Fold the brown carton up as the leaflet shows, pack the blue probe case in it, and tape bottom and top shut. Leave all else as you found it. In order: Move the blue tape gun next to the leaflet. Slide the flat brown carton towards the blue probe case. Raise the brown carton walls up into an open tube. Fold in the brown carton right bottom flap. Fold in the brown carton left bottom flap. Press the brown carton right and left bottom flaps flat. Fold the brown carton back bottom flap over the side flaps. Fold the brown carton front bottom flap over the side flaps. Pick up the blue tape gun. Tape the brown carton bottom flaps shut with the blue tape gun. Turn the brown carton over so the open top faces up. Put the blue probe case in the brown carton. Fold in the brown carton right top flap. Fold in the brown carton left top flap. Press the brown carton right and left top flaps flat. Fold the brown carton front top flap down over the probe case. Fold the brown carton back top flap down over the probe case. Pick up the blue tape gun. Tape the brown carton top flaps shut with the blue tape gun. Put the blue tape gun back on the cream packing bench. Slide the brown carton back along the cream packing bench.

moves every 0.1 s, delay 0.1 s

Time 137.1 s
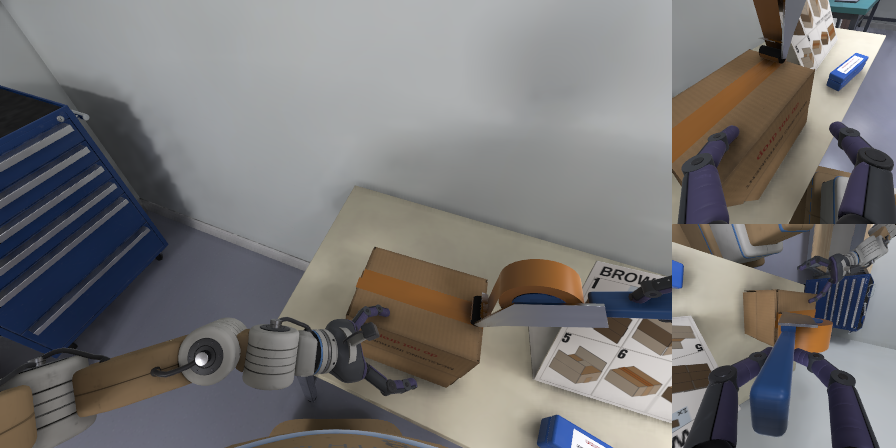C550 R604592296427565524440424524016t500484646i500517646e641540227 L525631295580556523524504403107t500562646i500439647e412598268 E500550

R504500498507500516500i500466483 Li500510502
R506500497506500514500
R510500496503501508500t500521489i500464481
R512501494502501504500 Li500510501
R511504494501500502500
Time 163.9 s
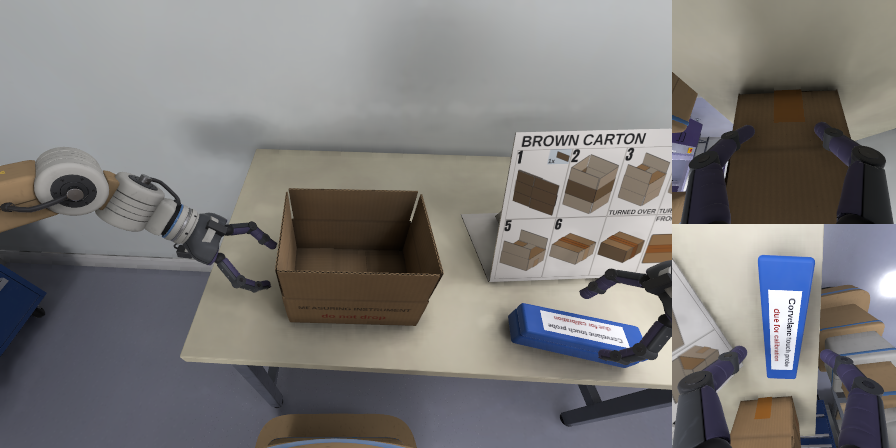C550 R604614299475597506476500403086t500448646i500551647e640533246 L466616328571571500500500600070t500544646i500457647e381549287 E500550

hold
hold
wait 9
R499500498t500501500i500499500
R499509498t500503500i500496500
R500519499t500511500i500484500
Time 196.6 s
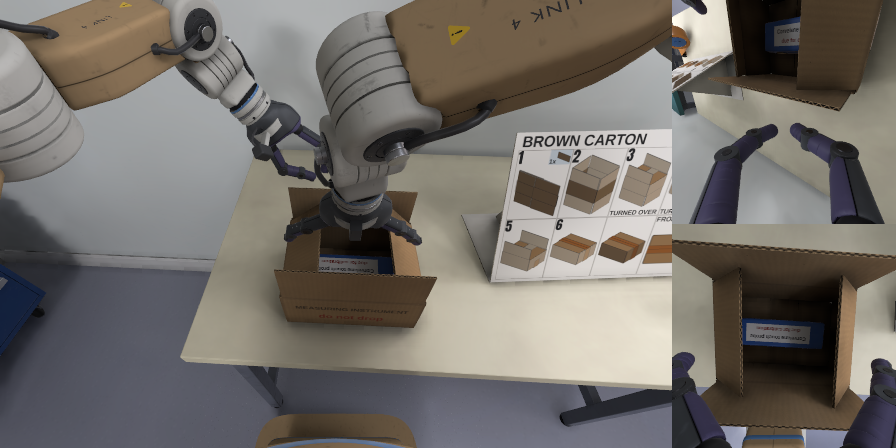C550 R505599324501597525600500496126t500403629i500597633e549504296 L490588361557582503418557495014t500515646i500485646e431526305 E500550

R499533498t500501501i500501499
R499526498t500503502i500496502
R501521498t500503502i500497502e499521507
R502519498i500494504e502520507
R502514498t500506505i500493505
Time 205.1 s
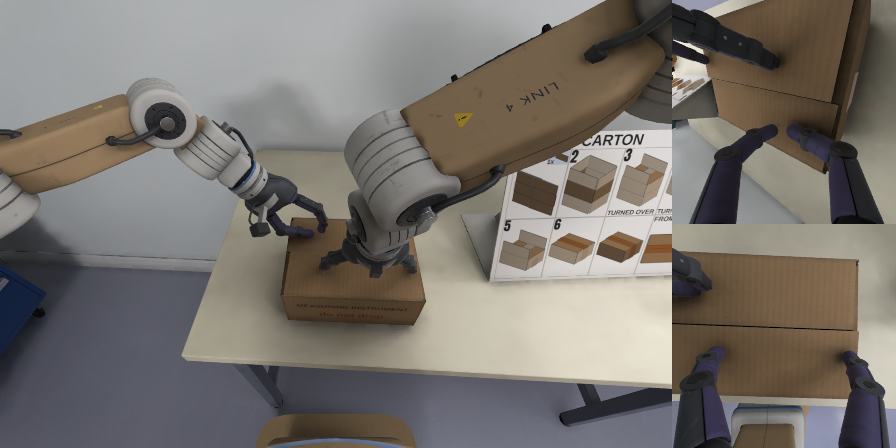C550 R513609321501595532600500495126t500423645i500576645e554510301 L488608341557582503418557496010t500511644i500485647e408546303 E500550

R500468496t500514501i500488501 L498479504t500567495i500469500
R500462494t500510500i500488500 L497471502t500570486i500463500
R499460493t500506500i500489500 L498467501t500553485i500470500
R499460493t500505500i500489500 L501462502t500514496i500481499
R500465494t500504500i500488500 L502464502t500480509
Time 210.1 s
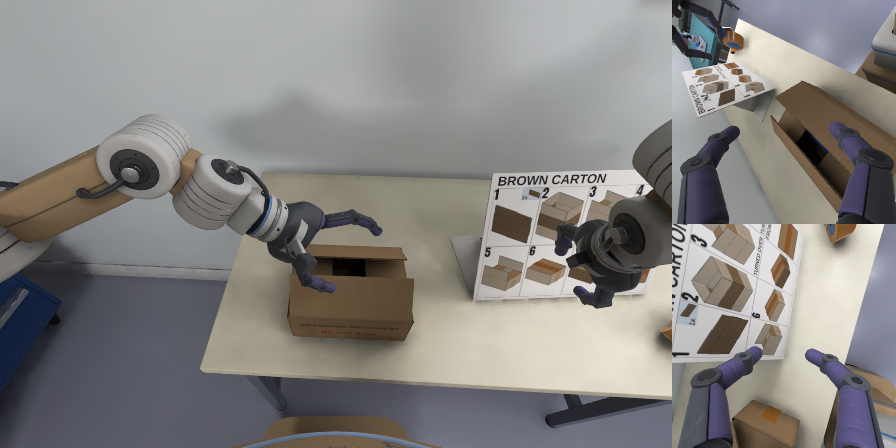C550 R597602314533588534511532406050t500466646i500533647e609503286 L505599317571570507441565451106t500561646i500439646e405558298 E500550

R557510496510526502500e539525472 L511508479494494495500
R557510496512525502500 L511508479494493495500
R556509497514525502500 L511507480494493495500
R554509497514524502500e532538459 L510507481494494495500
R555509497514524502500e528544457 L510507481494494495500
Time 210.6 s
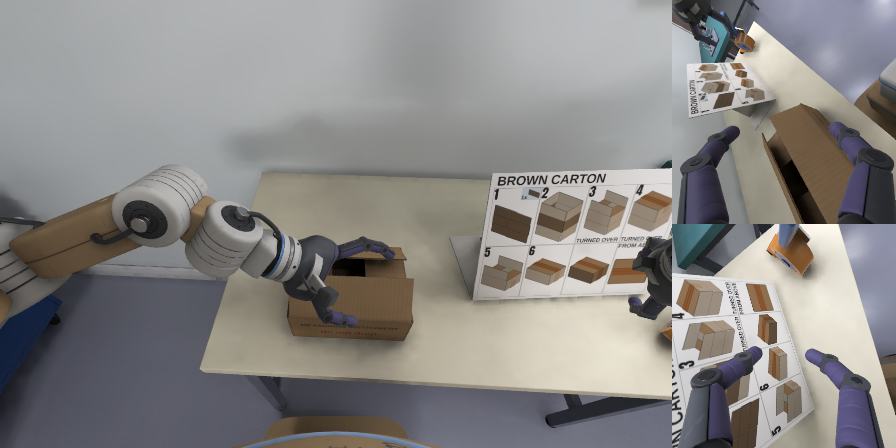C550 R627608313544584533465549420050t500466646i500533647e630517268 L512604307576565508454562437106t500561646i500439646e406568295 E500550

R557509496514524501500e520538457 L510508480494494496500
R557509497515525501500e513530463 L510508480494494496500
R556508497515524501500 L510507481494494495500
R545506497512519501500 L508506484495495496500
R523501499507509500500 L503502491498497498500
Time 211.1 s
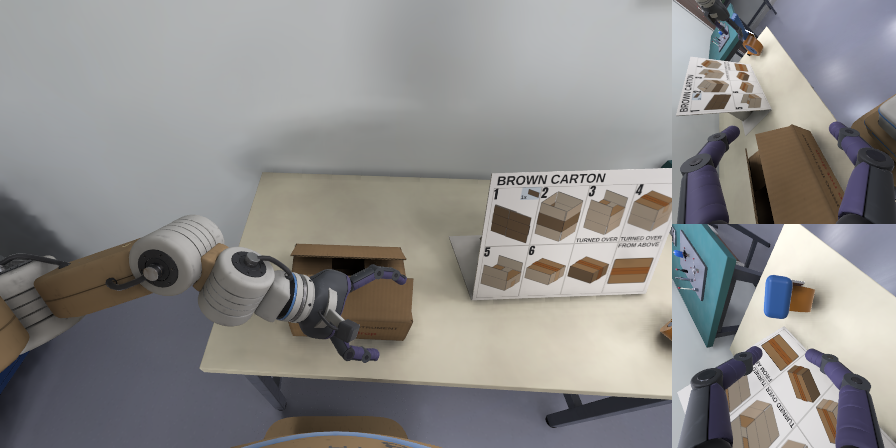C550 R660615311556578530433563461050t500466646i500533647e640535245 L518608297580559510467557425106t500561646i500439646e408579288 E500550

hold
hold
L499499499
hold
hold
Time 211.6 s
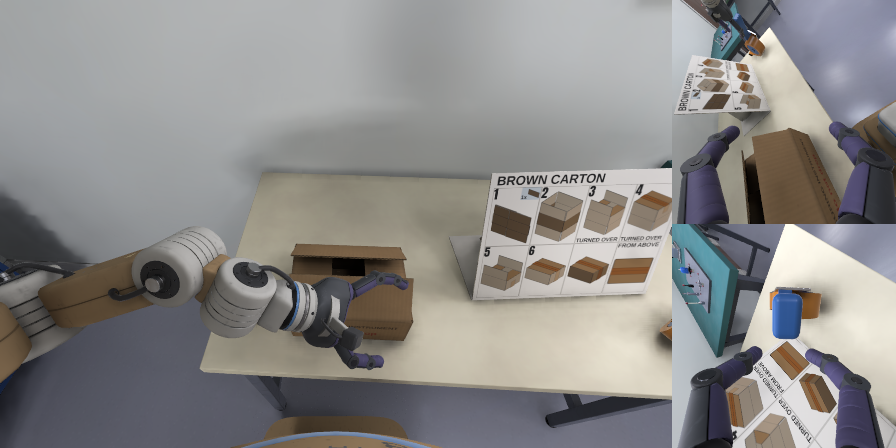C550 R662615311557577530433564463050t500466646i500533647e640536244 L519609296580559511468557425106t500561646i500439646e408580287 E500550

R497497500 L498499499
hold
hold
hold
R510503488500501500500t500504500i500496500
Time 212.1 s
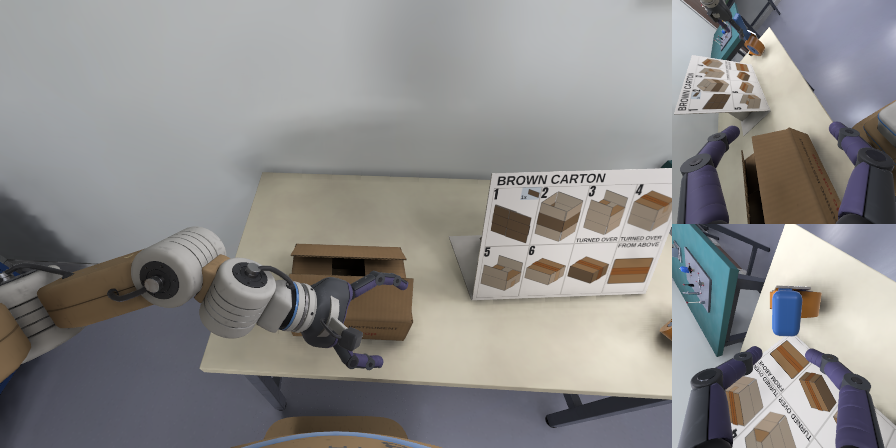C550 R661615311557577531433564463050t500466646i500533647e640535245 L518609296580559511468557425106t500561646i500439646e408580287 E500550

R520508478t500505500i500495500
R521509477t500505500i500495500
R518508482t500503499i500495499
R514509491t500508498i500488497
R510509498t500501500i500499500
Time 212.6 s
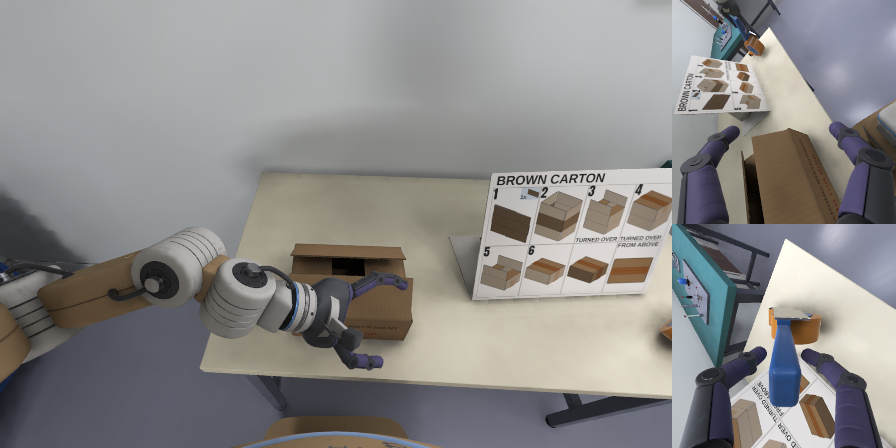C550 R671620303557577530432564464038t500472646i500527646e641538234 L518609296580559511468557425106t500561646i500439646e408580288 E500550

R504505501 L499499500
hold
R499498498
hold
hold
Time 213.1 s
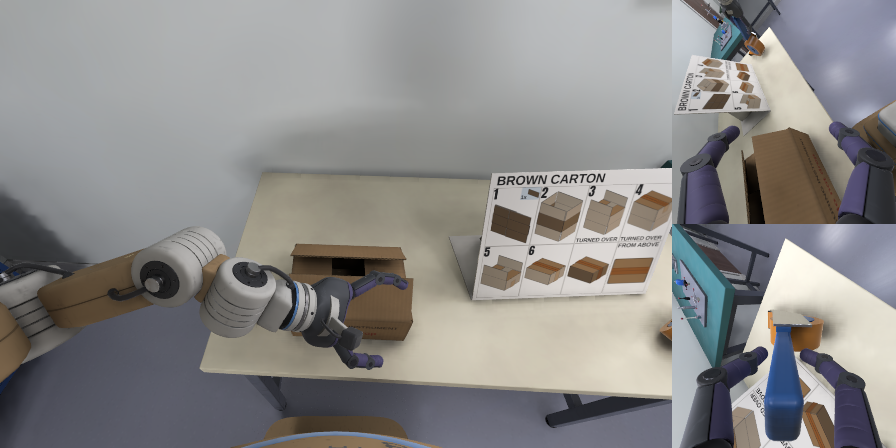C550 R673622303557577530433564464037t500473646i500527647e641538234 L518609296580559511468557425106t500561646i500439646e408580287 E500550

hold
Rt500505500i500495500
hold
Rt500505500i500495500
Rt500505500i500495500
Rt500505500i500495500
Rt500505500i500495500
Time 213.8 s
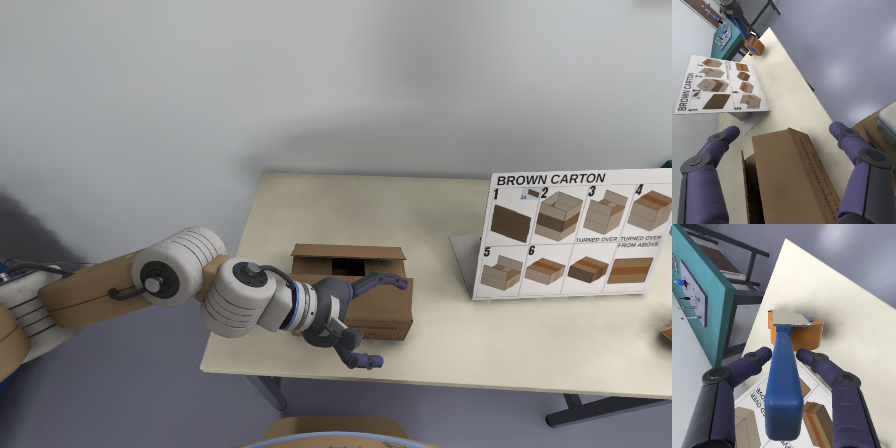C550 R673622303557577530432564464026t500479646i500521647e641538234 L518609296580559511468557425106t500561646i500439646e408580287 E500550

Rt500505500i500495500
Rt500499500i500498500
Rt500508497i500487495
Rt500517492i500475488
Rt500524488i500467482
hold
Rt500523489
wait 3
R498482498
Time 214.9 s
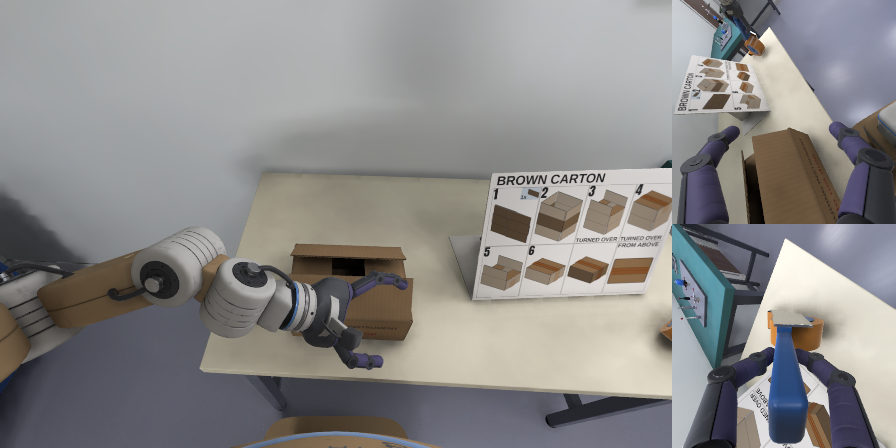C550 R673622303557577530432564464015t500484645i500516646e641538234 L518609296580559511468557425106t500561646i500439646e408580287 E500550

R497465497 L499500499
R495457498
R494455499501500500500
R490455501503501503500 L499500499
R485457503505502506500 L499500499
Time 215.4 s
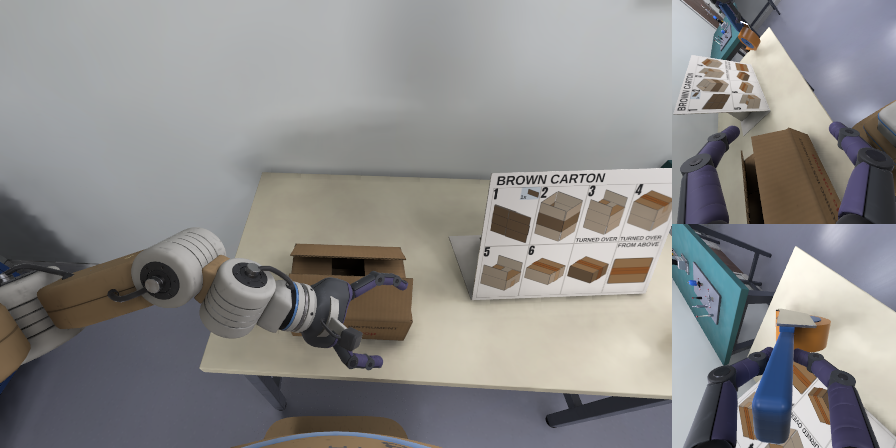C550 R671607302556577531432564464016t500483646i500515645e641538229 L518609296580559511468557425106t500561646i500439646e408580287 E500550

R482462505506503508500
R482469505507503508500e501491504
R482471506507503508500e500483501 L499500499e501500501
R480472506507503509500e500478500 Le500500501
R475469507508504511500e499478499 Le502499501
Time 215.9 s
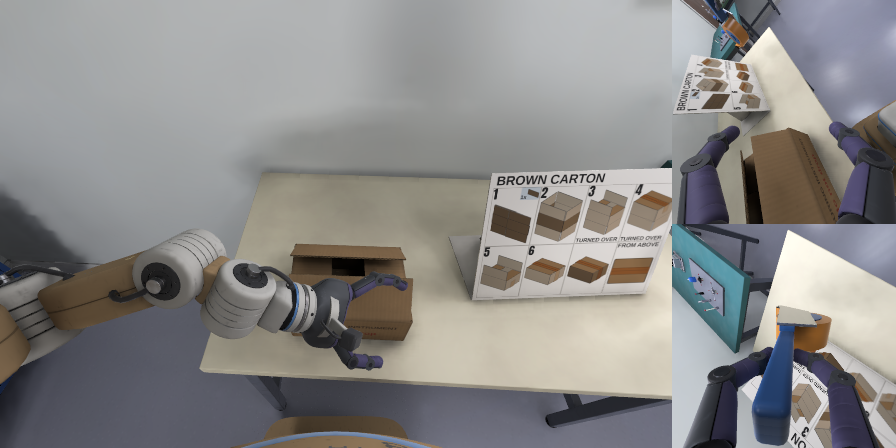C550 R662588305545581538421556474015t500483646i500515645e641531228 L518610296580559511468557425106t500561646i500439646e407580287 E500550

R472465508510504513500e498480498
R467462509510504517500e497478498 L499500499
R461460510510505520500e497478499
R457461509509506522500e497481500
R455463508508506523500e496480497 L498500499
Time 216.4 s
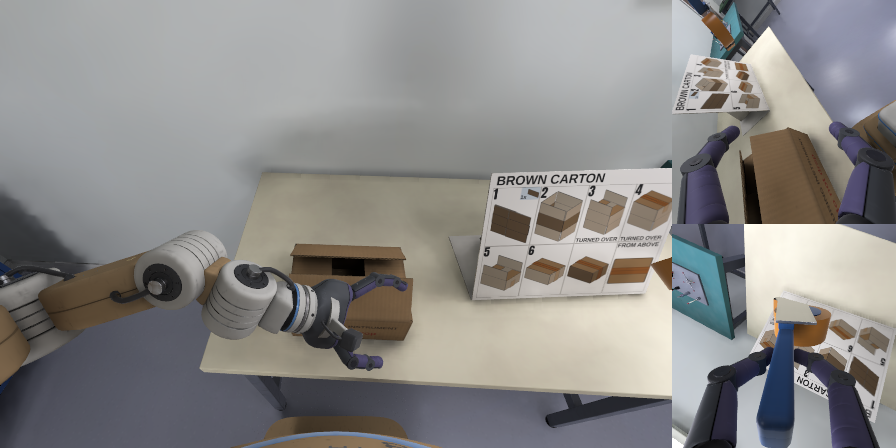C550 R646572310526584547407536488015t500483646i500515645e640522228 L518610296580559511468557425106t500561646i500439646e408581287 E500550

R455467507506505524500e494476495
R453468505504504525500e492474493
R451471503503504525500e490474492 L499499498
R448473502501505526500e492481495 L499500499
R449477499498504526500e498494502 L499500499
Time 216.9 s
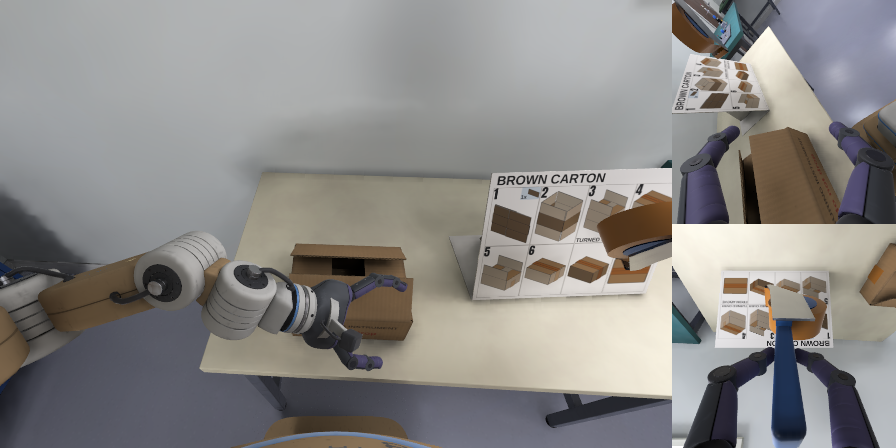C550 R621557314494584553400493500015t500484645i500516646e636508225 L518610296580559511468557425106t500561646i500439646e408581286 E500550

R448481497496503527500e503505506
R448487494493503526500e504508510 L500500499
R446492492489503524500e504506513
R447501490487502522500t500520490i500466481e504507515
R450510488486502520500 L498499499
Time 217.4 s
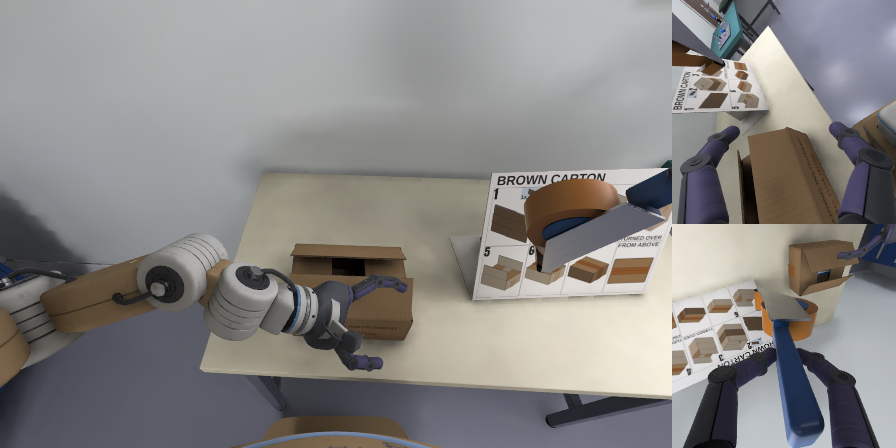C550 R592550312461581545413452512015t500486644i500518647e636507229 L518611296580559511468557425106t500561646i500439646e408581286 E500550

R454519486485502518500 L498500499
R457525486484501516500 L499500499
R474516491490500510500
R489504496497500505500
hold
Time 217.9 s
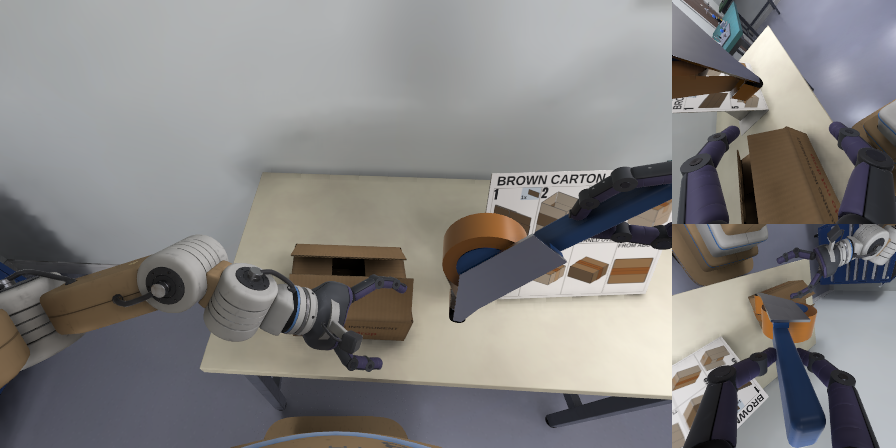C550 R570561305441577525429436530015t500485644i500517647e638512237 L518612296580559511468557425106t500561646i500439646e408582286 E500550

R499497499501500502500
hold
R499497499
hold
Rt500520491i500465480
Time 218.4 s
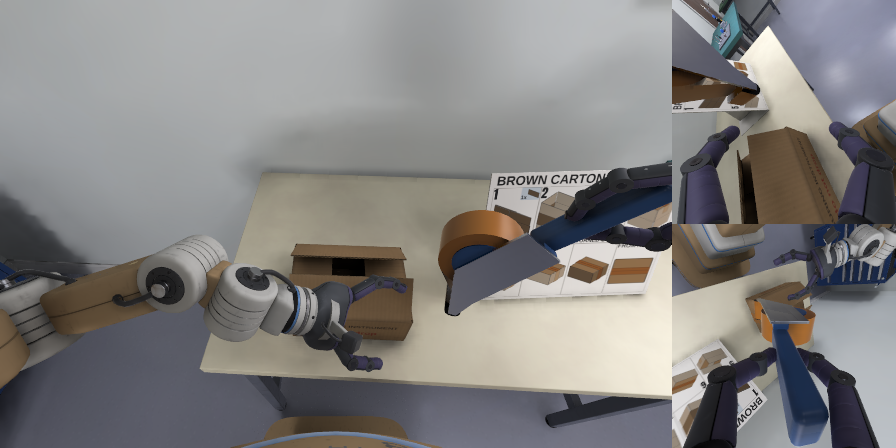C550 R569560305440576525430435530015t500485644i500518647e638512237 L518612296580559511468557425106t500561646i500439646e408582286 E500550

L498498499
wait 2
L499499499
hold
B500500503
B501502515
B503504531
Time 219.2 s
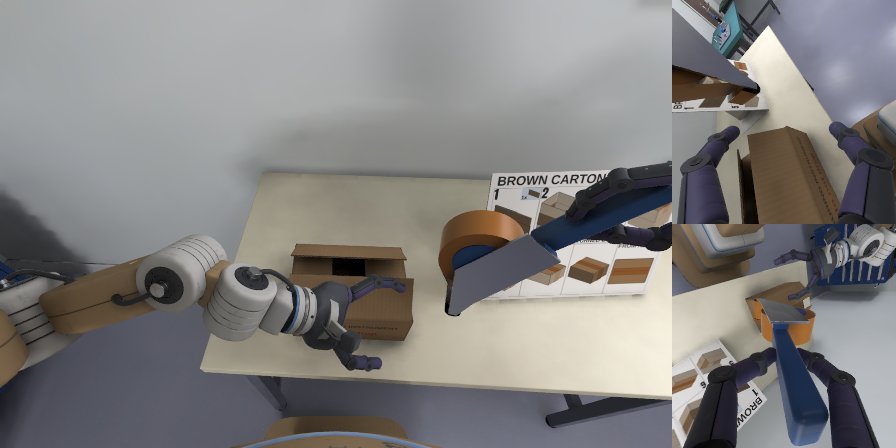C550 R569560305440576525430435530015t500485644i500517647e638512237 L518612297580559511468557425106t500561646i500439646e407581286 E500550

B505505546
B506507558
B505508563
R499497498501500502500 B505508563
B506507560
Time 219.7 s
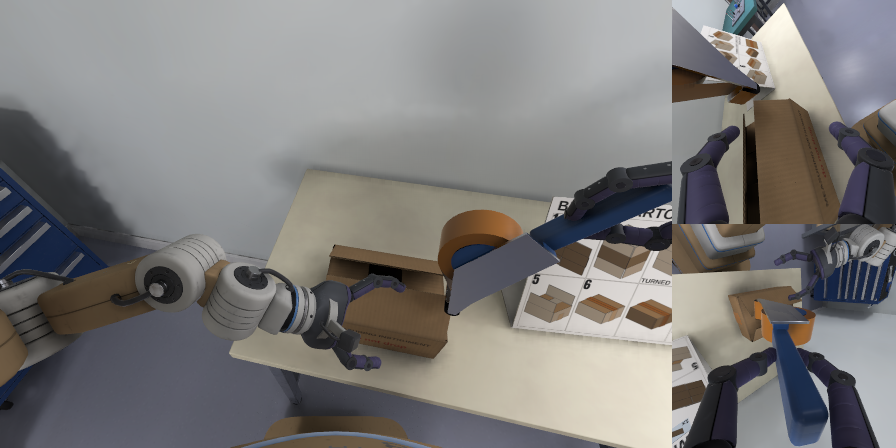C550 R569561305440576525430435530015t500485645i500517647e638512236 L518612297580559511468557424106t500561646i500439646e407581285 E500550

B505506550
Rt500519492i500464479 B503504534
B501502517
hold
hold
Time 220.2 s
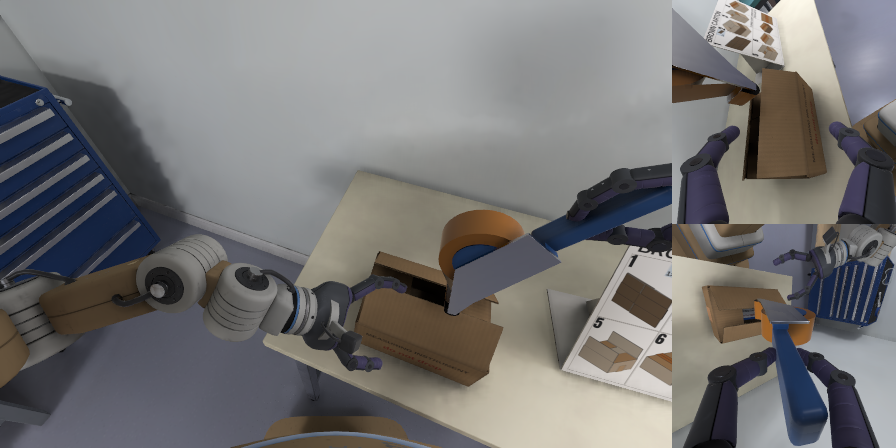C550 R570560305439575526431434530016t500485645i500517647e639514236 L518612296580559511468557425106t500561646i500439646e408581285 E500550

hold
hold
hold
hold
hold
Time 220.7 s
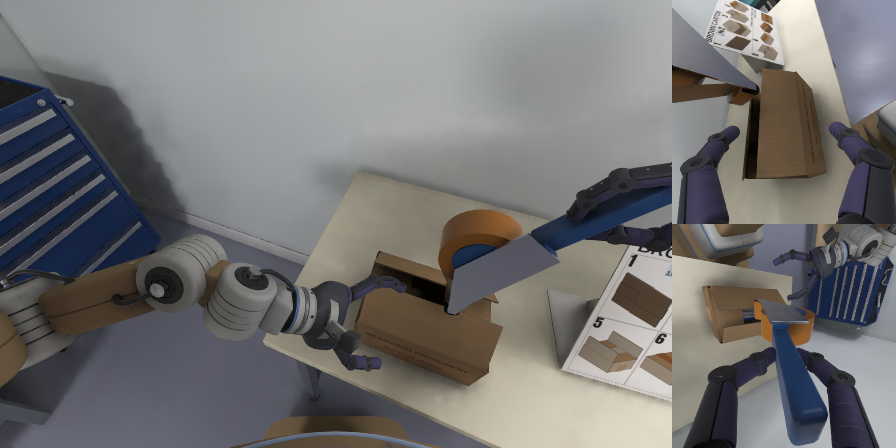C550 R570560305439575526431434530016t500485645i500517647e638514236 L518612297580559511468557425106t500561646i500439646e407581286 E500550

R499497498 L499498499
R499493498e499493500 L499494499e502499498
R499487499e499486500 L499488499e503495495
R499482499e500482501 L499483498e503490495
R499477498e500480501 L499478499e503485496
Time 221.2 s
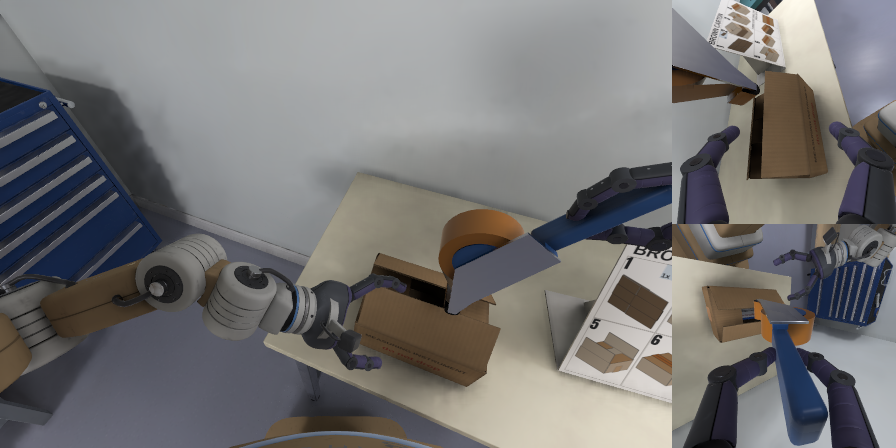C550 R570560305439575526431434530016t500485645i500517647e638514236 L518611297580559511468557425106t500561646i500439646e408584285 E500550

R499473498e499477500 L499475499e504482498
R499469499e499474500 L499471499e504479500
R499473499e499477501 L499475499e503480499
R499475498e500478501 L499476499e503481499
R499476498e500479501 L499477499e502481499
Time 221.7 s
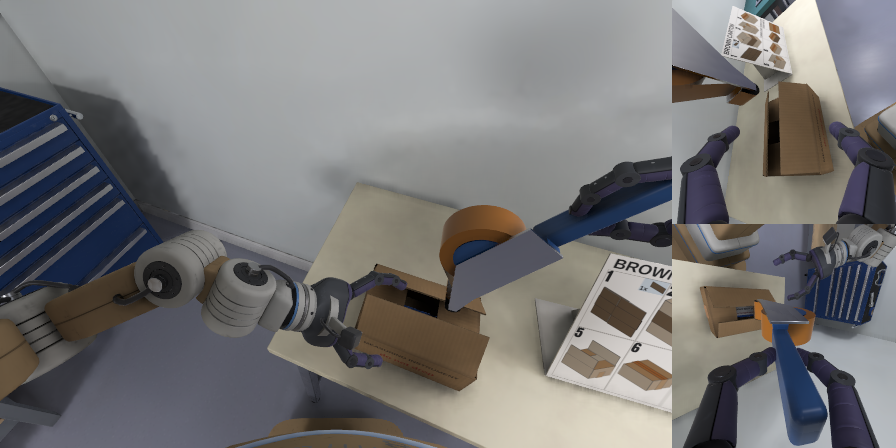C550 R570559306439575526431434530016t500485645i500517647e637512236 L518610297580559511468557425106t500561646i500439646e409586284 E500550

R499476499e500480502 L499477499e502481499
R499477499e500480502 L499478499e502482498
R499476498e500479501 L499478498e502481498
R498477498e500481502 L498479498e501481498
R498476498e500480502 L498477499e502480499
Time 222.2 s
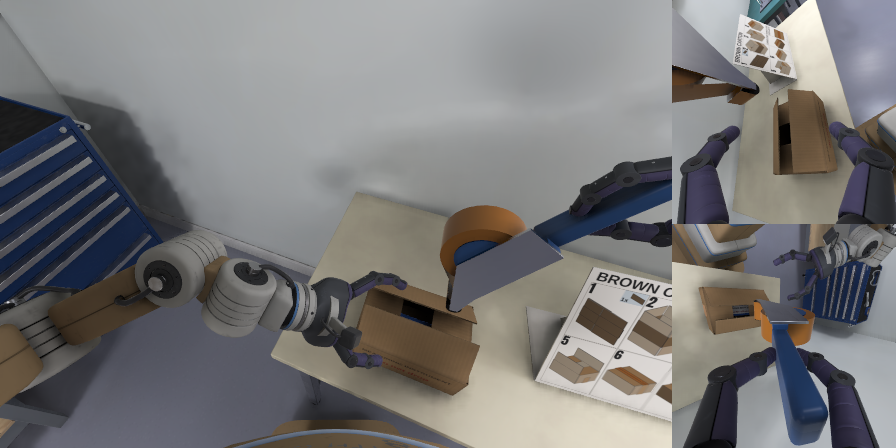C550 R570559306439575526431434530016t500485645i500517647e637512236 L518610297580559511468557425106t500561646i500439646e410587282 E500550

R499476499e500479501 L499477499e502480499
R499475499t500519492i500464478e500479501 L499477499e503480499
R499477498e500480502 L499478499e503482498
R499477498e500480502 L499477499e503481498
R498480498e501482502 L499481498e502483496
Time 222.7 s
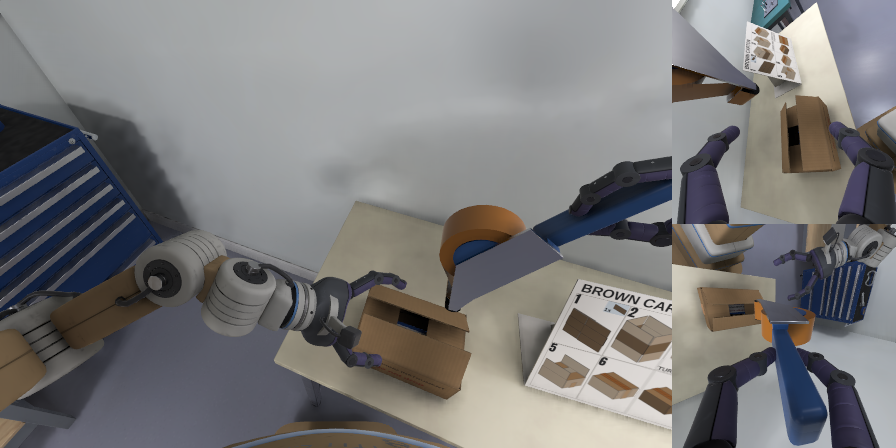C550 R570559306439575526431434530016t500485645i500517647e637512236 L518610297580559511468557425106t500561646i500439646e411589281 E500550

R498484498e501485503 L499486498e501486494
R499490498e501492503 L499492499e502493496
Re500499502 Le502499499
R499497499
hold
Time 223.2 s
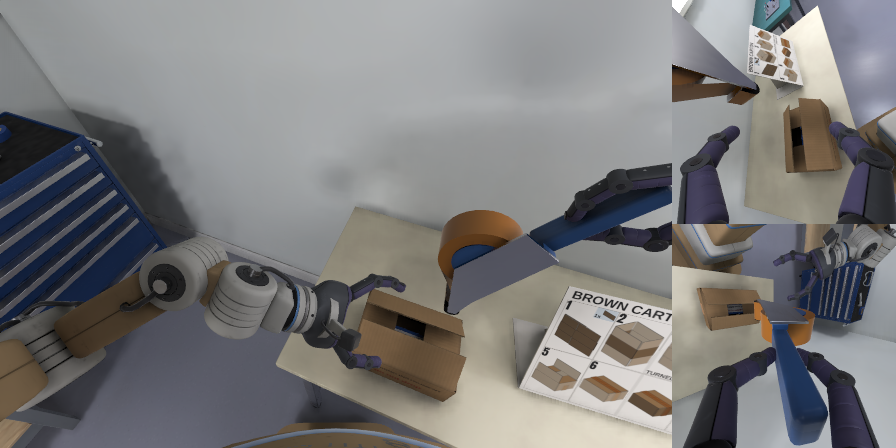C550 R570561306439575525431434530016t500485645i500517647e637511236 L518612297580559510468557425106t500561646i500439646e411589279 E500550

hold
hold
R505516514
R512535528500499501500
R518544528500499500500
R519542520501501500500
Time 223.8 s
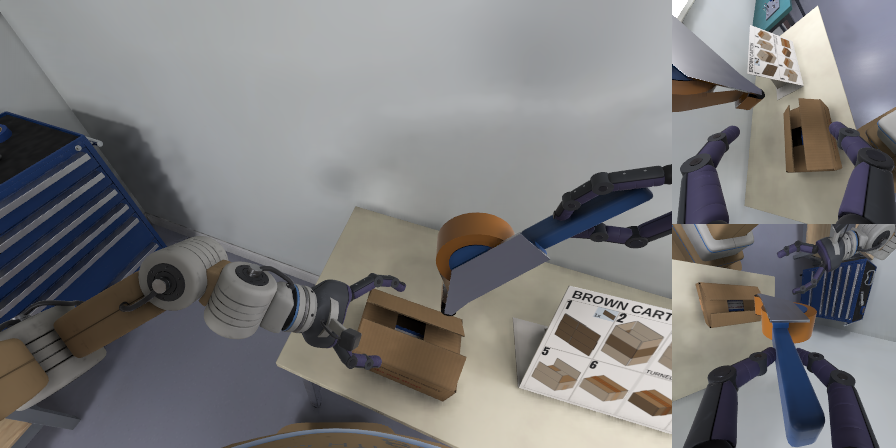C550 R573571314439575524431434529016t500485645i500517647e636510244 L518612297580559511468557425106t500561646i500439646e412589279 E500550

R517534508502505501500
R514526497502509502500
R512521491502510502500
R510520489502509502500e505522483
R510521488501509501500
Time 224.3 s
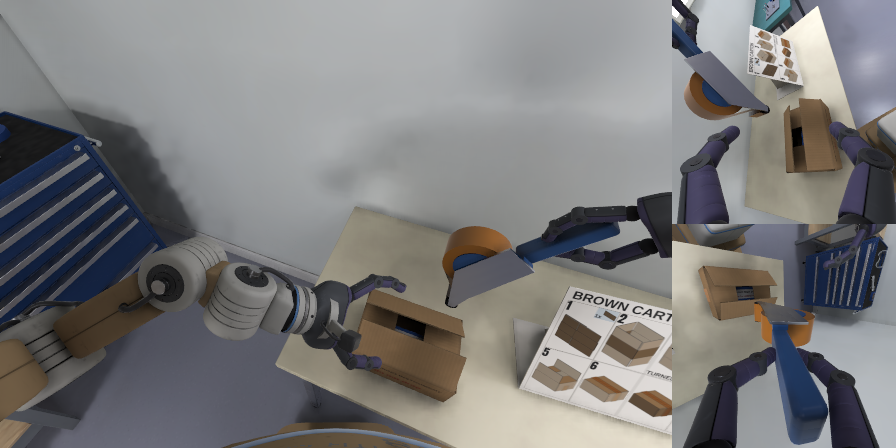C550 R581587316441574532435433535016t500485645i500517647e640523241 L518612297580559511468557425106t500561646i500439646e411590279 E500550

R513524486501510501500t500518493i500464477
R514524485502511502500
R515524484502511503500
R516524483501511503500
R515524483501511502500
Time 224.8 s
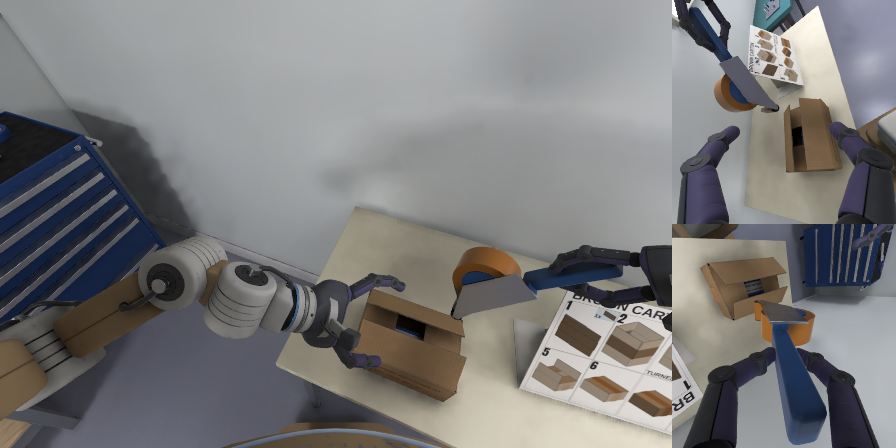C550 R589601310446572544444431545016t500484645i500517647e639517234 L518612297580559511468557425106t500561646i500439646e411589279 E500550

R510517488502508501500
R503506494
hold
hold
hold
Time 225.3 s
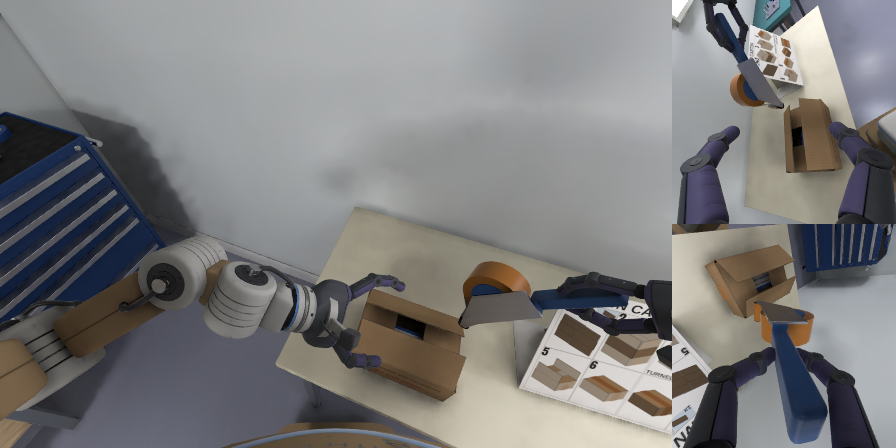C550 R594609306450571550450429550016t500484645i500517647e639517233 L518612297580559511468557425106t500561646i500439646e411589279 E500550

hold
hold
Re501508495
Re502513490
Re502514489
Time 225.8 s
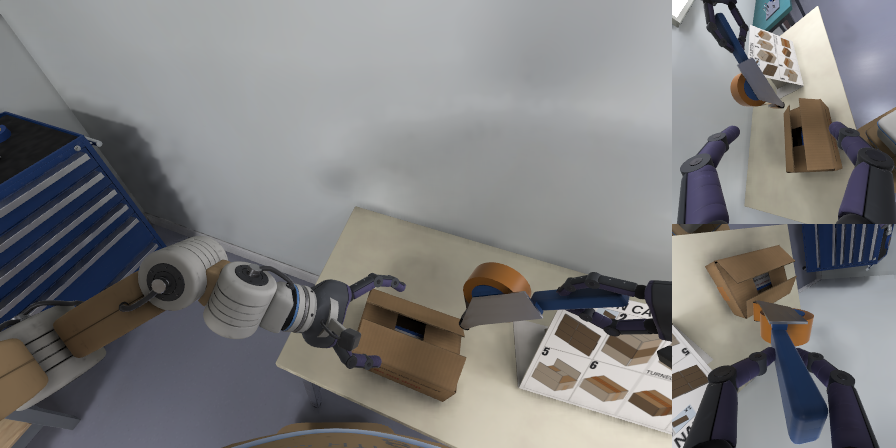C550 R594609306450571550450429550016t500484645i500517647e639518232 L518612297580559511468557425106t500561646i500439646e411589279 E500550

Re501515491
Re501513492
Re501512492
Re500512494
Re500512494
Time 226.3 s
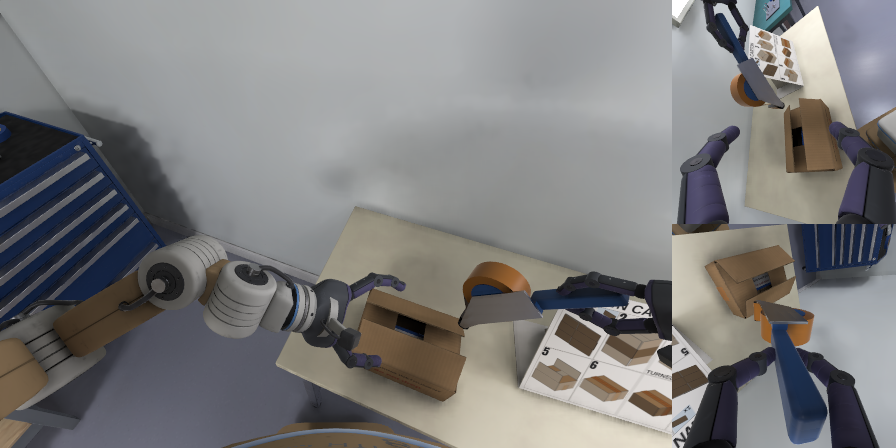C550 R594609306450571550450429550016t500484645i500517647e640525226 L518612297580559511468557425106t500561646i500439646e411589279 E500550

Re500512494
Re500512494
Re499514495
Re500512494
R499497499e500512495
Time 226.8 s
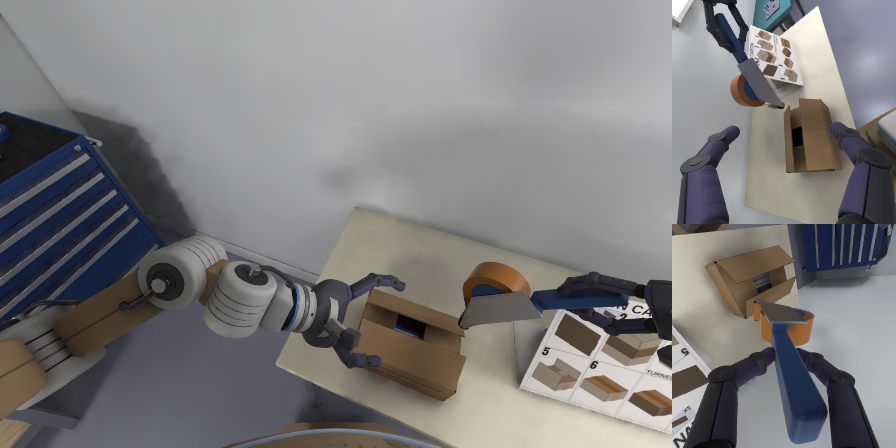C550 R594609306450571550450429550016t500484645i500517647e640531223 L518612297580559511468557425106t500561646i500439646e411589279 E500550

Re499515495
Re499515496
R499497499e498515495
Re498518496
Re497520495
